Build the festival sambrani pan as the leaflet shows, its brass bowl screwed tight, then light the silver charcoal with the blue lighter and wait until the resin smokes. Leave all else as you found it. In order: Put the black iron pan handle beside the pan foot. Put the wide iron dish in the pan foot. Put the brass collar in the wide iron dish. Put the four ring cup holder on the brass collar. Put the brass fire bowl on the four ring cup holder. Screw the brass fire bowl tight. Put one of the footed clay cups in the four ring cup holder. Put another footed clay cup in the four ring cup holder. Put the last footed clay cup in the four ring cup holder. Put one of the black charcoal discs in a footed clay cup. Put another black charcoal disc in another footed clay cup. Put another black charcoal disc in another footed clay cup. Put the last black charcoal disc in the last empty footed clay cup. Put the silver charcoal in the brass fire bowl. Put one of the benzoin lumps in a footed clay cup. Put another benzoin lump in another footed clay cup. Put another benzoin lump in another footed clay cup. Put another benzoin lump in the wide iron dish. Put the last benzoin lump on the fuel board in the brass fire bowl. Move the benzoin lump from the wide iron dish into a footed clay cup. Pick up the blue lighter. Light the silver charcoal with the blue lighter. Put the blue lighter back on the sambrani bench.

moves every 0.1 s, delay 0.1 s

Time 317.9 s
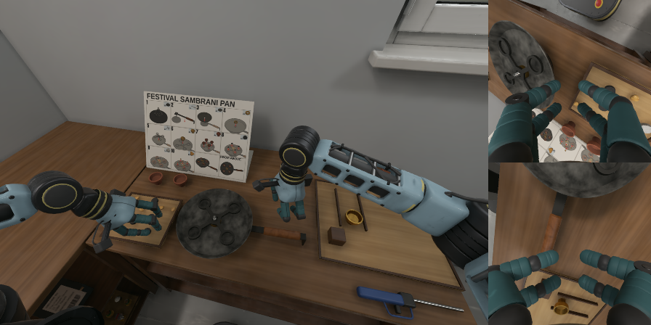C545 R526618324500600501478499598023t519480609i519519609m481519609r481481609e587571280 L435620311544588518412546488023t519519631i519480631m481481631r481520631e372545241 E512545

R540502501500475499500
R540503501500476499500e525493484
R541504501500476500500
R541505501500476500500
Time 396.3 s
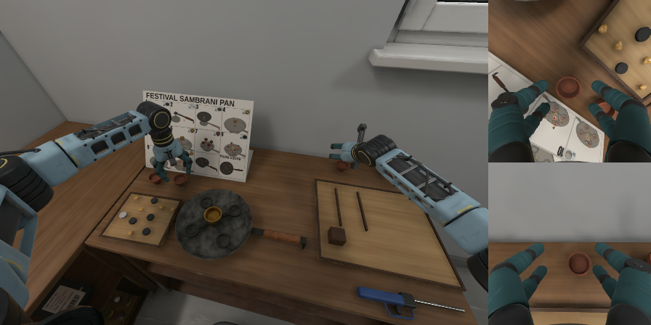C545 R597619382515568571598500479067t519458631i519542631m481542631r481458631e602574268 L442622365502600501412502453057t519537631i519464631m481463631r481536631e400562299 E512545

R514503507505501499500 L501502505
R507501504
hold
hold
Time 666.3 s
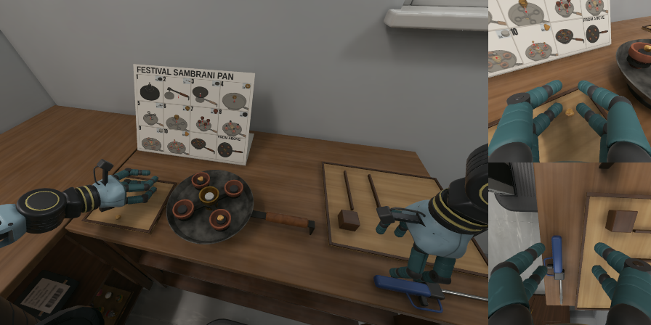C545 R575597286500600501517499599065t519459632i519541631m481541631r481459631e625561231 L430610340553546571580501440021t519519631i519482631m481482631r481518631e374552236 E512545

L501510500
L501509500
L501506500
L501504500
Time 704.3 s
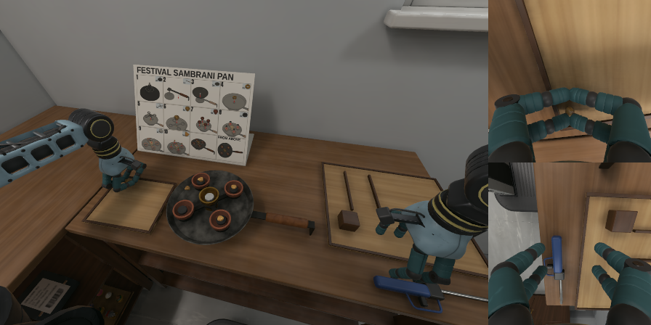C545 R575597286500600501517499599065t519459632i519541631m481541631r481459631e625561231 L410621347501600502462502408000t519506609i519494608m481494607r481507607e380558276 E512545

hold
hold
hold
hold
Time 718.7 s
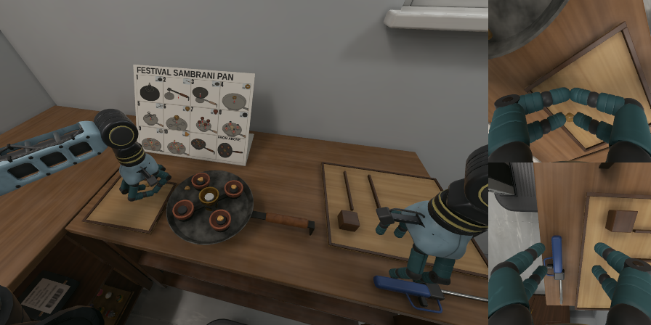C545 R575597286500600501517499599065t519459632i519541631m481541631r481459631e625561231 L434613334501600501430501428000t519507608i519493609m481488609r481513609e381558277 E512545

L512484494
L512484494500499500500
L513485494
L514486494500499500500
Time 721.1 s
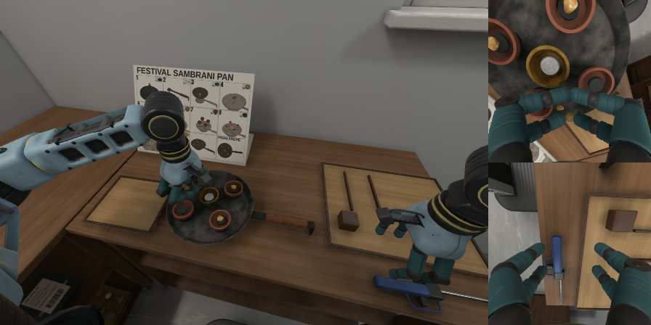C545 R575598286500600501517499599065t519459632i519541631m481541631r481459631e625561231 L466600322500600502436501423000t519507608i519493609m481488609r481513609e395560296 E512545

L519500493
L519500494500499500500
L519499494
L519499493500499500500
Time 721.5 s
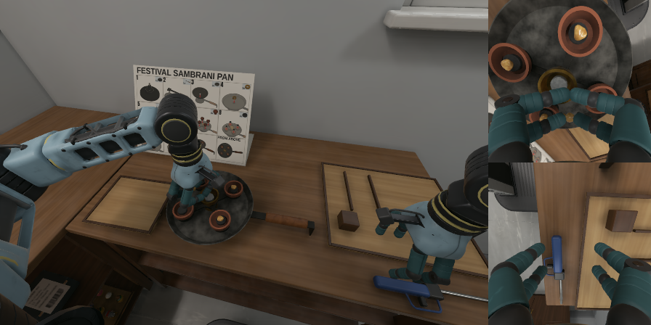C545 R575598286500600501517499599065t519459632i519541631m481541631r481459631e625561231 L473600320500600501437501422000t519507608i519493609m481488609r481513609e401561301 E512545

L518499493500499499500e514499510
L517500493500499499500e513498509
L515500494
L512500495500499500500
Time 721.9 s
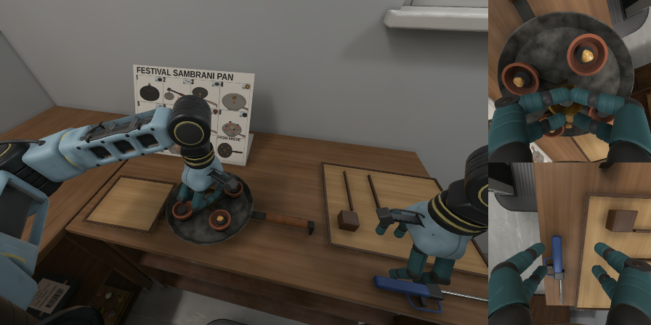C545 R574598286500600501517499599065t519459632i519541631m481541631r481459631e625561231 L478600318501600501438502421000t519507608i519493609m481488609r481513609e404561303 E512545

L509499496
hold
L503499498
L501500499
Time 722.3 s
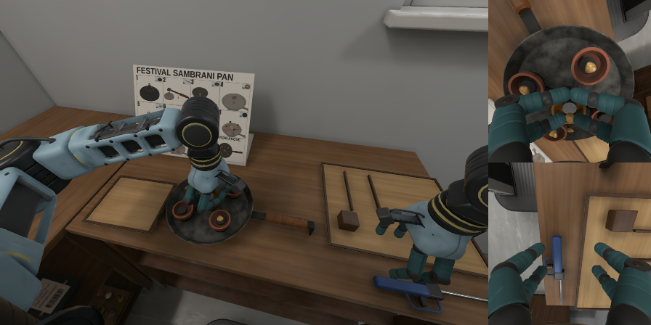C545 R574598286500600501517499599065t519459632i519541631m481541631r481459631e625561231 L481600317500600501439501421000t519507608i519493609m481488609r481513609e407561305 E512545

hold
hold
hold
hold
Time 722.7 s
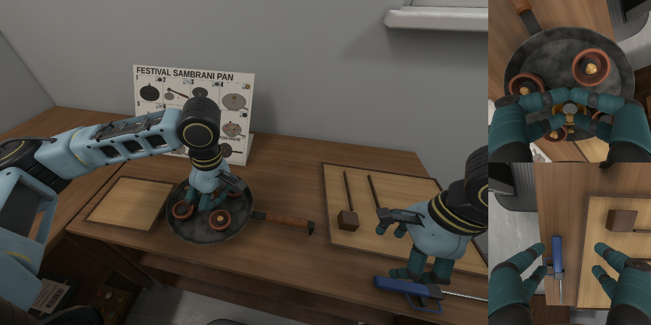C545 R574598286500600501517499599065t519459632i519541631m481541631r481459631e625561231 L482600317501600501439501421000t519507608i519493609m481488609r481513609e407561305 E512545

hold
hold
L498500499
hold
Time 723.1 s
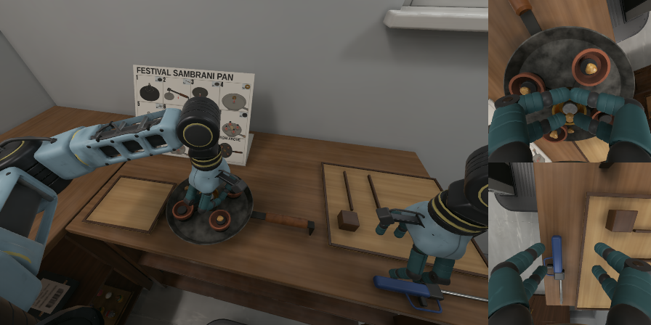C545 R574598286500600501517499599065t519459632i519541631m481541631r481459631e625561231 L482600317501600501439501421000t519507608i519493609m481488609r481513609e407561305 E512545

hold
hold
hold
L500501499
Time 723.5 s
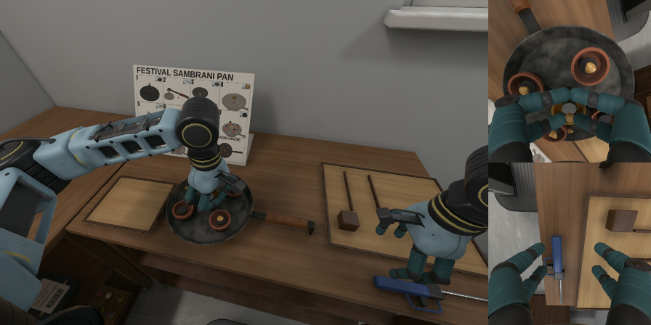C545 R575598286500600501517499599065t519459632i519541631m481541631r481459631e625561231 L481600317501600501439501421000t519507608i519493609m481488609r481513609e407561305 E512545

L500502499
L500503499
L500503499
L500504499
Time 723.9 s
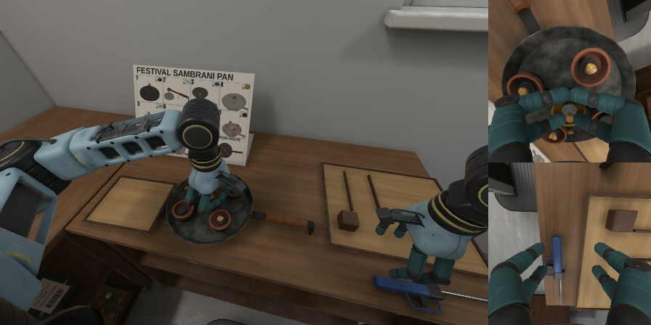C545 R574598286500600501517499599065t519459632i519541631m481541631r481459631e625561231 L481601317501600501439501421000t519507608i519493609m481488609r481513609e407561305 E512545

L500504499
L499503499
L499502499
hold
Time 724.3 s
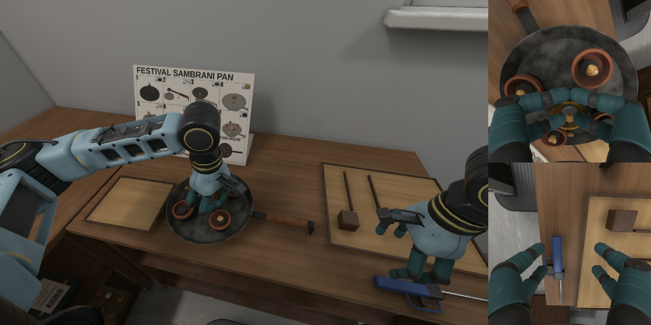C545 R574598286500600501517499599065t519459632i519541631m481541631r481459631e625561231 L481602317500600501439501421000t519507608i519493609m481488609r481513609e407562305 E512545

hold
hold
hold
L500501500
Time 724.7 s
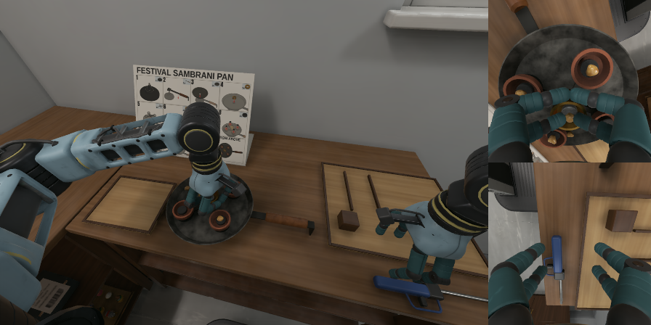C545 R574598286500600501517499599065t519459632i519541631m481541631r481459631e625561231 L481603317501600501439501421000t519507608i519493609m481488609r481513609e407562305 E512545

hold
hold
hold
Lt500501500i500500499m500501499
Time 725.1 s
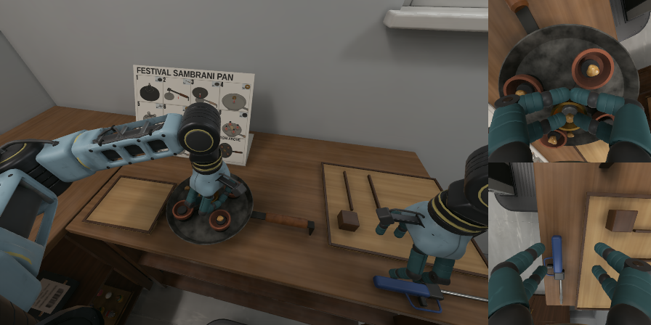C545 R574598286500600501517499599065t519459632i519541631m481541631r481459631e625561231 L481603317500600501439501421000t519507608i519493609m481488609r481512609e407562305 E512545

Lt500505501i500495500m500498500r500501500
Lt500509501i500491500m500495500r500504500
Lt500509500i500490500m500495500r500505500
Lt500506500i500493500m500495500r500505500
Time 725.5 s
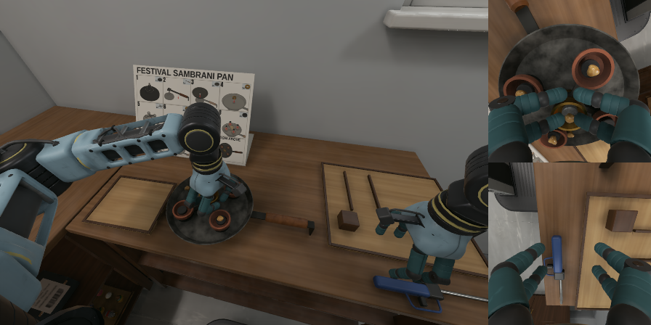C545 R574598286500600501517499599065t519459632i519541631m481541631r481459631e625561231 L482603318500600501439501421009t519513609i519488609m481485609r481514609e407562305 E512545

L499500499m500497501r500505501
Lm500497501r500505501
Lm500496502r500506502
hold
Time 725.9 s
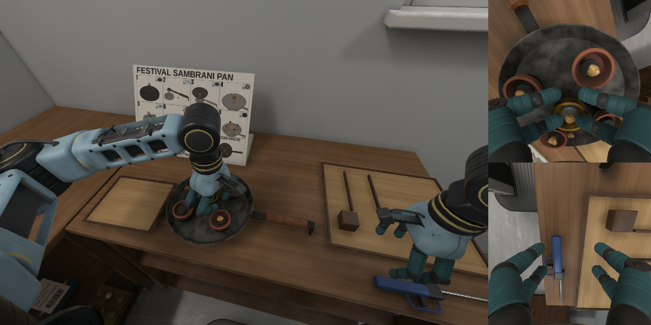C545 R574598286500600501517499599065t519459632i519541631m481541631r481459631e625561231 L481603318501600501439501421019t519517609i519483609m481485608r481515607e407562305 E512545

Lm500495502r500506503
L499497499m500495503r500507503
L499493499m500494503
L497488501500499499500r500507503
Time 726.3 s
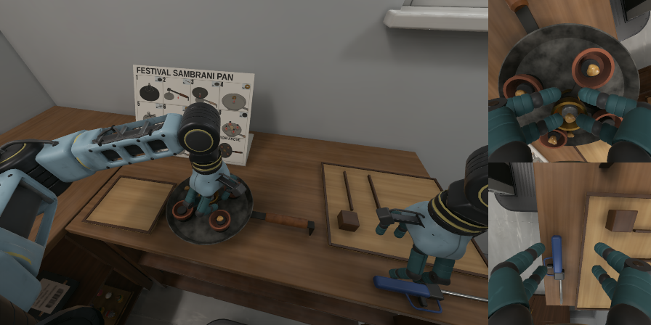C545 R574598286500600501517499599065t519459632i519541631m481541631r481459631e625561231 L481602317501600501439501421019t519517609i519483609m481483609r481517608e407562305 E512545

L492484504m500499500r500504502
L485485508499498498500m500502499r500498500
L478489512498497497500r500496499
L473495516497496496500
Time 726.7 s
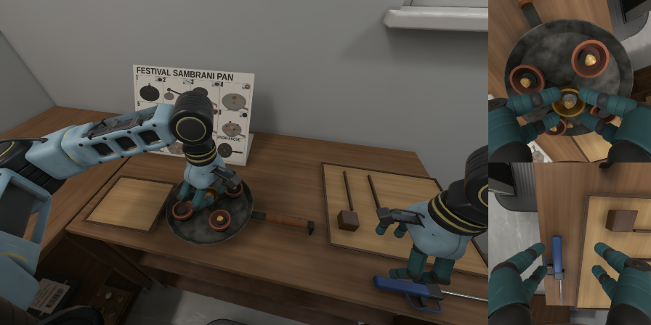C545 R574598286500600501517499599065t519459632i519541631m481541631r481459631e625561231 L479598319502600501440502420019t519517609i519483609m481481610r481521610e405561304 E512545

L470498517497495496500
L469499518497495496500
L469498518497495496500
L470500518497495495500
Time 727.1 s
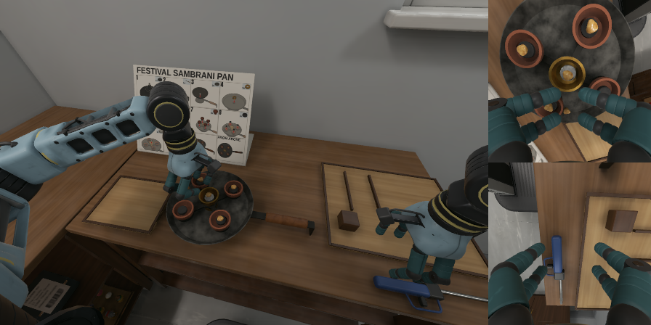C545 R575598286500600501517499599065t519459632i519541631m481541631r481459631e625561231 L468597326508600497445502417019t519517609i519483609m481482609r481518609e396560297 E512545

L470502519497495496500
L471507519498495496500
L473511519498495496500
L477516517498496496500
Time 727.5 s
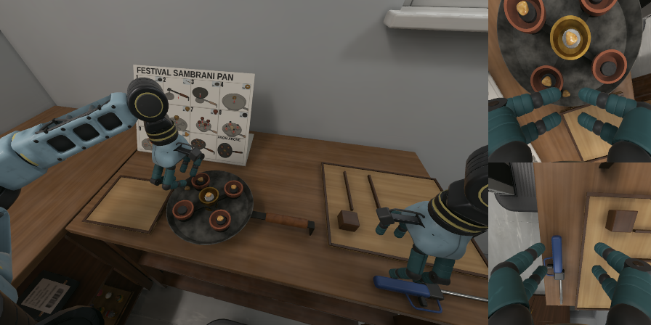C545 R575598286500600501517499599065t519459632i519541631m481541631r481459631e625561231 L460598332513599494449501414019t519517609i519483609m481482609r481518609e392560293 E512545

L483520513499497498500
L489523508500498499500
L495522503
L498518500
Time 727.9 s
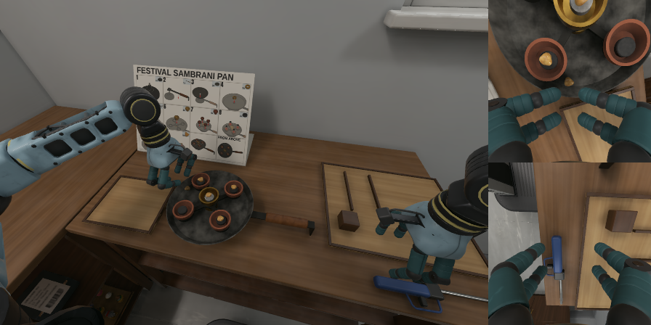C545 R575598286500600501517499599065t519459632i519541631m481541631r481459631e625561231 L455605336516599493452501412019t519517609i519483609m481482609r481518609e389561290 E512545

L499513499
L500508498
L500504499
hold
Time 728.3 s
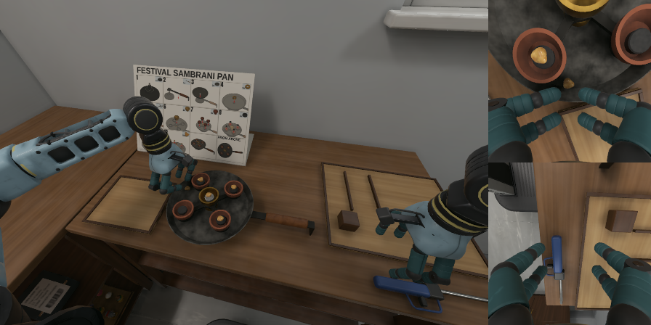C545 R575598286500600501517499599065t519459632i519541631m481541631r481459631e625561231 L454609336516599493452502412019t519517609i519483609m481482609r481518609e389563289 E512545

hold
hold
L500501499
L501503499
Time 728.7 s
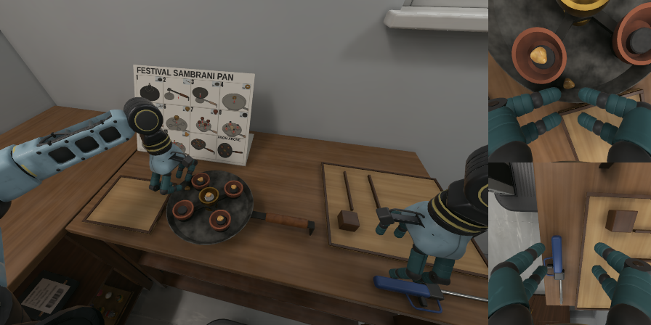C545 R575598286500600501517499599065t519459632i519541631m481541631r481459631e625561231 L454610336516599493452502412019t519517609i519483609m481482609r481518609e389563289 E512545

L501505499
L502506499
L502506499
L502506498
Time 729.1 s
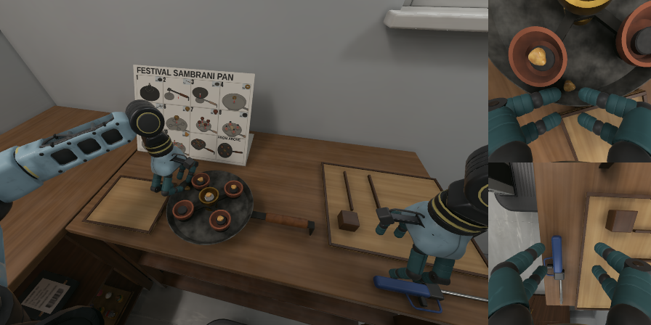C545 R575598286500600501517499599065t519459632i519541631m481541631r481459631e625561231 L455612336516599493452502412019t519517609i519483609m481482609r481518609e389563289 E512545

L501506498
L501506498
hold
L500504499i500499501
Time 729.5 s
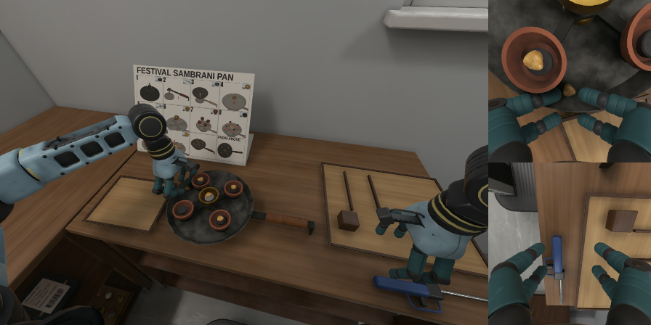C545 R575598286500600501517499599065t519459632i519541631m481541631r481459631e625561231 L455613336516599493452502412018t519517609i519483608m481482609r481518609e389564289 E512545

hold
Li500498502
L499502500
Li500498503
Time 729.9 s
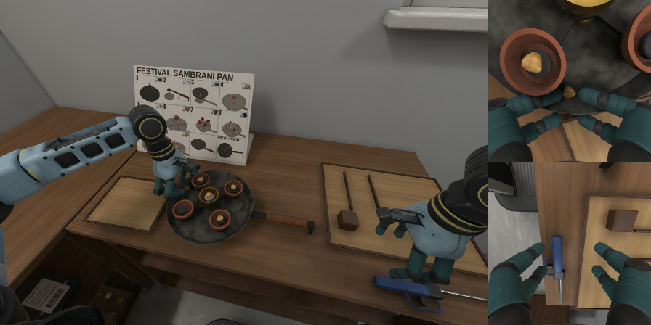C545 R575598286500600501517499599065t519459632i519541631m481541631r481459631e625561231 L456614336516599494452502412018t519517609i519483608m481482609r481518609e389564289 E512545

hold
hold
Lt500495500i500504502m500505500r500495500
L498502499i500504501
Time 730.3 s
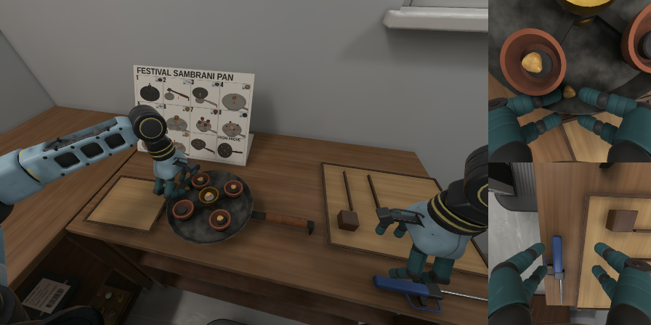C545 R575598286500600501517499599065t519459632i519541631m481541631r481459631e625561231 L456614336516599494452503412018t519517609i519484608m481482609r481518609e389564289 E512545

L498502498t500495500i500504501m500505500r500495500
L497502496t500495500i500504501m500505500r500495500
L497501496t500495500i500502501m500505500r500495500
L497501496t500501500i500499500m500505500r500495500
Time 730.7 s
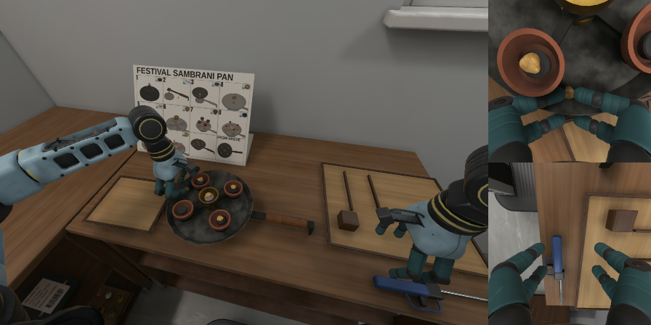C545 R574598286500600501517499599065t519459632i519541631m481541631r481459631e625561231 L455614335516599494452502412007t519511609i519488609m481488609r481512609e389564289 E512545

Lm500505500r500495500
L498502497m500505500r500495500
Lt500498499i500502499m500501499r500499499
hold
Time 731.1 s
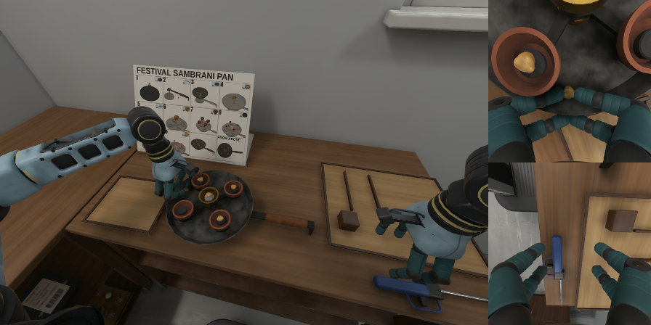C545 R574598286500600501517499599065t519459632i519541631m481541631r481459631e625561231 L455614334516599494452502412009t519512609i519486609m481493610r481507610e388564288 E512545

Lt500498500
hold
hold
L499501498500499500500
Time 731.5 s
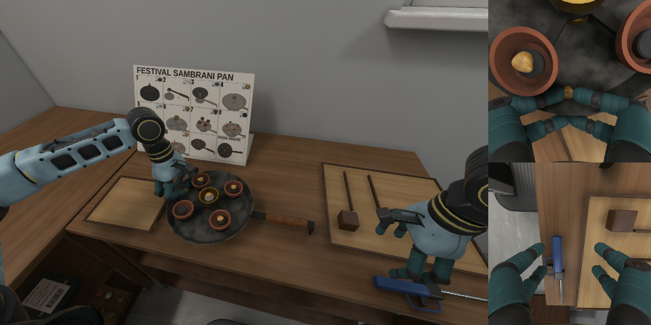C545 R575598286500600501517499599065t519459632i519541631m481541631r481459631e625561231 L455614334516599494452502412008t519511609i519487609m481492609r481507609e388564288 E512545

L498501496
L498500494500498500500
L497500492500497500500
L497500491500495500500
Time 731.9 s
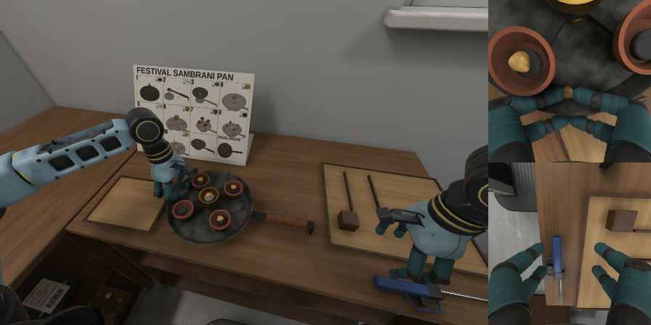C545 R574598286500600501517499599065t519459632i519541631m481541631r481459631e625561231 L454614333516599494454502411008t519511609i519487609m481492608r481507609e388564287 E512545

L497501491500495500500
L497501491500494500500
L497500491500494500500
L498500492499495500500
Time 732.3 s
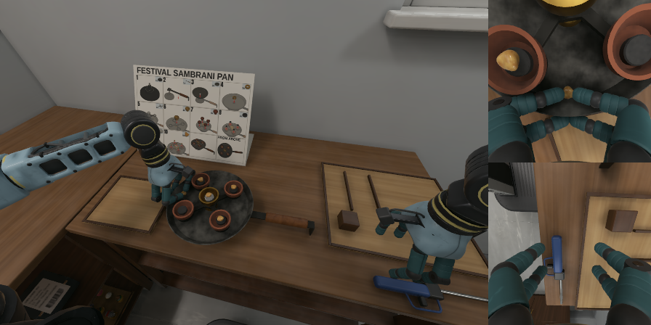C545 R575598286500600501517499599065t519459632i519541631m481541631r481459631e625561231 L454614331516599495459502409008t519510609i519487609m481492608r481507609e386563285 E512545

L498500493500496500500
hold
hold
hold
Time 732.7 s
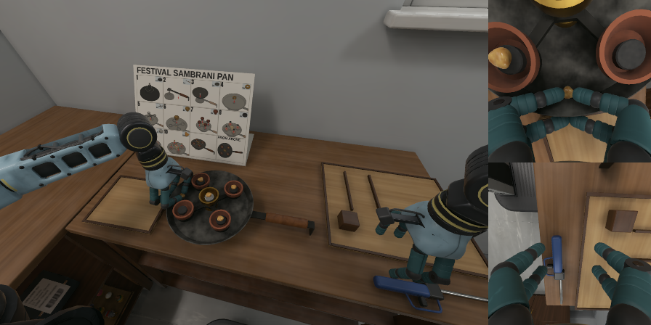C545 R575598286500600501517499599065t519459632i519541631m481541631r481459631e625561231 L453614329517599496463502407008t519511609i519487609m481492608r481507609e385562283 E512545

hold
Li500501500
hold
Lt500501500i500499500m500499500r500501500
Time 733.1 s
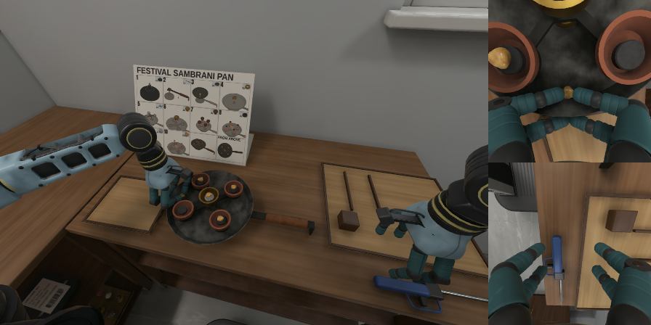C545 R575598286500600501517499599065t519459632i519541631m481541631r481459631e625561231 L453614329517599496463502407008t519511609i519486609m481492608r481507609e384562283 E512545

Lt500504500i500497500m500496500r500504500
Lt500506500i500494500m500494500r500506500
Lt500507500i500492500m500491500r500509500
Lt500507500i500492500
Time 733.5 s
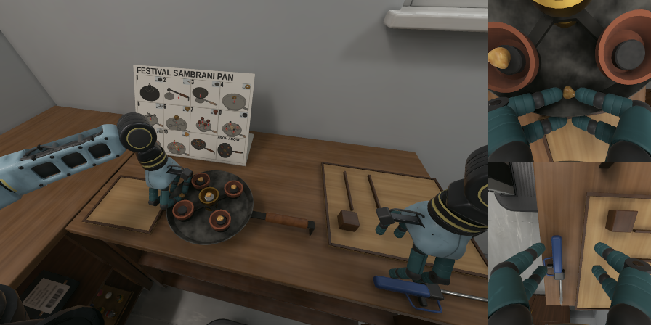C545 R575598286500600501517499599065t519459632i519541631m481541631r481459631e625561231 L453614329517599495463502407015t519515609i519483609m481488609r481512609e384562283 E512545

hold
Li500496501
Lt500500501i500502501
Li500501500m500501500r500499500
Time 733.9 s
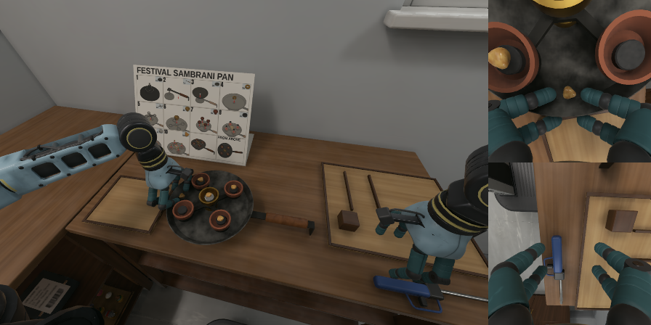C545 R575598286500600501517499599065t519459632i519541631m481541631r481459631e625561231 L453614329517599495463502407027t519520608i519477608m481483609r481517609e384562283 E512545

hold
hold
Li500501500
Lt500499500
